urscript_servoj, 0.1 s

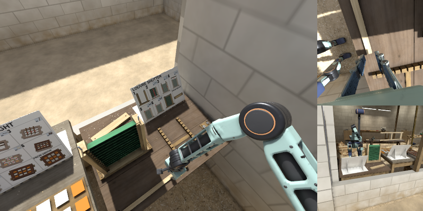R joints 17 69 30 107 102 -28 -21, 460 66 67, 1 0 -100, 100 3 1, 34. Torso joints 454. Base. Camera 355 241 948, 51 -34 -79, -54 -84 1
servoj([0.2969, 1.2017, 0.5199, 1.8673, 1.7849, -0.4951, -0.3695])
rq_move(192)
set_torso([0.454])
set_base([0.000, 0.000, 0.0000])

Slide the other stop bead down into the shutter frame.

servoj([0.2773, 1.2483, 0.4943, 1.8357, 1.7636, -0.4788, -0.3357])
